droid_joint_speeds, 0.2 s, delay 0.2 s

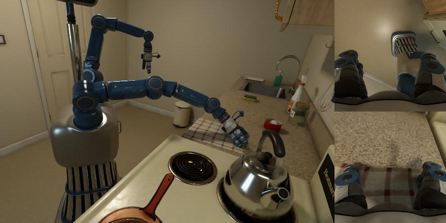R joints -7 81 -68 40 6 24 135, 770 -426 18, 58 -61 -54, -68 -73 9, 115, tips 0 -72 115, 15 70 117, -16 70 117. L joints -21 5 -18 101 -19 76 99, 399 241 213, 0 0 -100, 0 -100 0, 115, tips 0 72 116, 15 -71 117, -15 -71 117. Torso joints 143. Camera 157 -1069 471, 28 87 -40, 96 -27 8

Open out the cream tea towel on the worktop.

[0.00, 0.00, 0.00, 0.00, 0.00, 0.00, 0.00, 0.00, 0.000, 0.000, 0.000, 0.000, 0.000, 0.000, 0.000, 0.000, 0.000, 0.00, 0.00, 0.00, 0.00, 0.00, 0.00, 0.00, 0.00, 0.000, 0.000, 0.000, 0.000, 0.000, 0.000, 0.000, 0.000, 0.000, 0.000]
